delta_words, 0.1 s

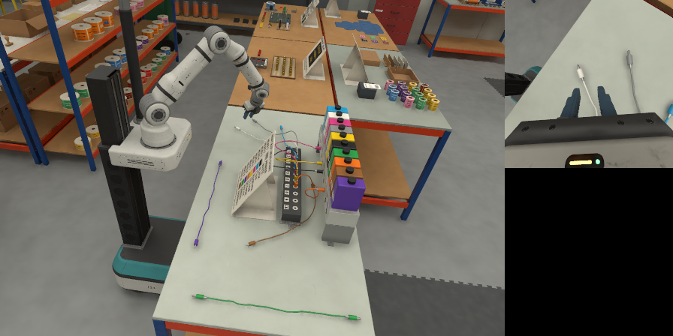R 39 954 1669, -27 90 34, 82 4 57, 30. Base. Camera 1066, 4 62 78, 100 -7 0

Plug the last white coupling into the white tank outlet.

R left 27 down 13 away 16 tipaway 3 ccw 8 B500500500
